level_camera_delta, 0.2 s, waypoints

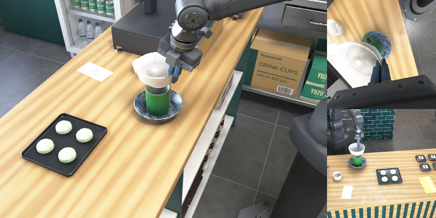R 23 561 749, -18 98 13, 80 22 -56, 4. Camera 729, -1 67 74, 100 1 0

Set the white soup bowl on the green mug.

R501504499500500500498
